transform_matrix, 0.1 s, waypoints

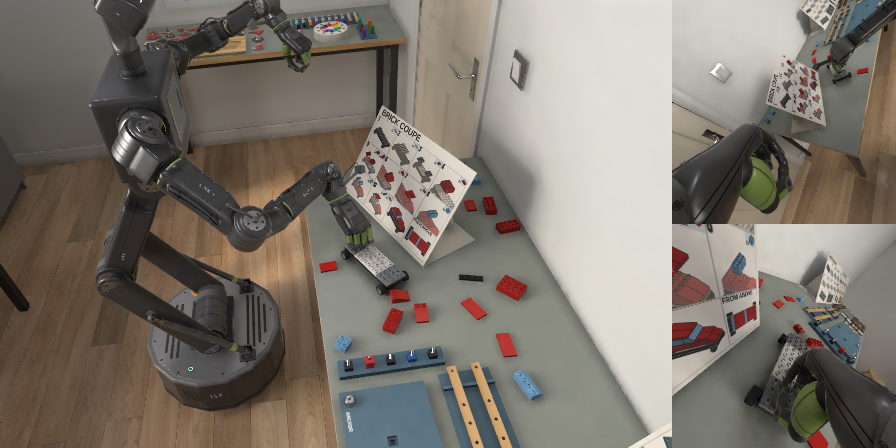R 551 -254 44, 8 -6 -100, 47 -88 8, 0, tips 17 36 106, 18 58 108, 6 43 74, -10 40 66, -22 39 60. L 445 269 325, 0 -1 -100, -77 64 -1, 0, tips 17 -42 106, 20 -51 108, 7 -45 64, -10 -42 57, -21 -42 52. Base. Camera 389 -1266 1061, 7 73 -68, 99 -14 -5
right matrix: 0.879 0.471 0.076 0.551 0.475 -0.878 -0.055 -0.254 0.040 0.084 -0.996 0.044; gripper: 0.000; thumb: 0.017 0.036 0.106; index: 0.018 0.058 0.108; middle: 0.006 0.043 0.074; ring: -0.010 0.040 0.066; little: -0.022 0.039 0.060
left matrix: -0.643 -0.766 0.003 0.445 -0.766 0.643 -0.006 0.269 0.003 -0.006 -1.000 0.325; gripper: 0.000; thumb: 0.017 -0.042 0.106; index: 0.020 -0.051 0.108; middle: 0.007 -0.045 0.064; ring: -0.010 -0.042 0.057; little: -0.021 -0.042 0.052
base: 0.000 0.000 0.000

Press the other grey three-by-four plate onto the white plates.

right matrix: 0.879 0.472 0.065 0.543 0.475 -0.879 -0.039 -0.256 0.039 0.065 -0.997 0.044; thumb: 0.017 0.035 0.107; index: 0.018 0.059 0.108; little: -0.021 0.039 0.059
left matrix: -0.640 -0.768 0.001 0.445 -0.768 0.640 -0.006 0.270 0.004 -0.005 -1.000 0.324; thumb: 0.021 -0.062 0.091; index: 0.023 -0.033 0.094; little: -0.022 -0.042 0.052
